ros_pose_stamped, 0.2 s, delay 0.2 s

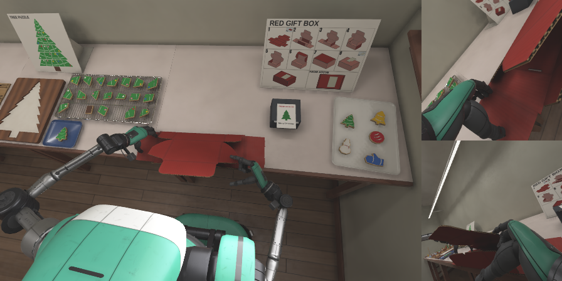R 377 -160 888, 6 98 -18, 88 3 48, 68, tips 15 -12 123, 15 97 126, 6 44 74, -10 40 66, -21 39 60. L 482 247 817, 1 0 -100, -86 51 -1, 79, tips 15 0 124, 21 -95 125, 4 -93 125, -12 -95 122, -27 -94 107. Base. Camera 149 -210 1764, 36 16 -92, 13 -98 -12
right_pose: {position: {x: 0.3765, y: -0.1602, z: 0.8881}, orientation: {x: -0.410, y: -0.649, z: -0.562, w: 0.308}}
right_gripper: {position: 0.0677}
right_thumb: {thumb_x: 0.0150, thumb_y: -0.0123, thumb_z: 0.1229}
right_index: {index_x: 0.0154, index_y: 0.0970, index_z: 0.1257}
right_middle: {middle_x: 0.0060, middle_y: 0.0438, middle_z: 0.0739}
right_ring: {ring_x: -0.0100, ring_y: 0.0401, ring_z: 0.0663}
right_little: {little_x: -0.0213, little_y: 0.0391, little_z: 0.0598}
left_pose: {position: {x: 0.4818, y: 0.2468, z: 0.8168}, orientation: {x: -0.497, y: 0.868, z: -0.005, w: 0.004}}
left_gripper: {position: 0.0786}
left_thumb: {thumb_x: 0.0147, thumb_y: -0.0003, thumb_z: 0.1244}
left_index: {index_x: 0.0209, index_y: -0.0948, index_z: 0.1251}
left_middle: {middle_x: 0.0041, middle_y: -0.0931, middle_z: 0.1252}
left_ring: {ring_x: -0.0121, ring_y: -0.0951, ring_z: 0.1220}
left_little: {little_x: -0.0273, little_y: -0.0945, little_z: 0.1072}
base: {forward: 0.0000, left: 0.0000, turn_left: 0.000}

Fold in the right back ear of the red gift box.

right_pose: {position: {x: 0.3766, y: -0.1592, z: 0.8837}, orientation: {x: -0.409, y: -0.653, z: -0.561, w: 0.303}}
right_gripper: {position: 0.0660}
right_thumb: {thumb_x: 0.0149, thumb_y: -0.0125, thumb_z: 0.1230}
right_index: {index_x: 0.0154, index_y: 0.0941, index_z: 0.1262}
right_middle: {middle_x: 0.0061, middle_y: 0.0436, middle_z: 0.0746}
right_ring: {ring_x: -0.0100, ring_y: 0.0402, ring_z: 0.0657}
right_little: {little_x: -0.0206, little_y: 0.0392, little_z: 0.0594}
left_pose: {position: {x: 0.4775, y: 0.2502, z: 0.7978}, orientation: {x: -0.497, y: 0.867, z: 0.003, w: -0.006}}
left_gripper: {position: 0.0639}
left_thumb: {thumb_x: 0.0147, thumb_y: -0.0059, thumb_z: 0.1250}
left_index: {index_x: 0.0209, index_y: -0.0946, index_z: 0.1251}
left_middle: {middle_x: 0.0041, middle_y: -0.0921, middle_z: 0.1273}
left_ring: {ring_x: -0.0121, ring_y: -0.0952, ring_z: 0.1220}
left_little: {little_x: -0.0274, little_y: -0.0958, little_z: 0.1069}
